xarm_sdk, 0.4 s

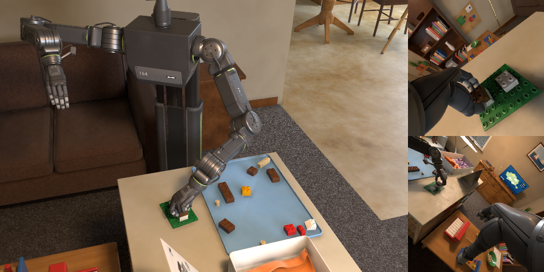R 441 -226 357, 0 0 -100, 80 60 0, 81, tips 13 -10 103, 18 89 104, 3 90 105, -11 90 102, -24 88 86. L 538 224 40, -2 -2 -100, -66 75 0, 29, tips 13 -18 104, 21 -60 105, 4 -60 104, -8 -33 51, -17 -32 46. Base. Camera 1500 554 1054, -80 -21 -57, -26 96 1
right.set_servo_cartesian([440.9, -225.7, 357.4, 179.8, 0.0, 127.1])
right.set_gripper_position(850)
right.move_thumb(12.5, -10.3, 103.3)
right.move_index(17.7, 89.0, 104.3)
right.move_middle(3.3, 89.5, 105.3)
right.move_ring(-10.5, 89.9, 102.2)
right.move_little(-23.7, 87.9, 85.7)
left.set_servo_cartesian([538.3, 223.9, 40.4, -179.7, -1.8, -138.4])
left.set_gripper_position(311)
left.move_thumb(12.8, -17.6, 103.9)
left.move_index(20.6, -59.7, 104.9)
left.move_middle(4.3, -59.7, 104.5)
left.move_ring(-8.0, -33.3, 51.1)
left.move_little(-17.0, -32.0, 46.0)
base.move(0.0, 0.0, 0.0)

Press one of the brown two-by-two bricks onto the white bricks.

right.set_servo_cartesian([440.4, -225.4, 357.7, 179.8, 0.0, 127.1])
right.move_index(17.8, 89.0, 104.3)
right.move_ring(-10.6, 89.9, 102.2)
left.set_servo_cartesian([523.1, 233.8, 84.2, -179.8, -1.5, -137.4])
left.set_gripper_position(496)
left.move_thumb(12.7, -8.5, 104.0)
left.move_index(20.6, -68.7, 104.9)
left.move_middle(4.3, -69.4, 104.5)
left.move_ring(-8.0, -33.3, 53.1)
left.move_little(-17.0, -31.9, 47.4)
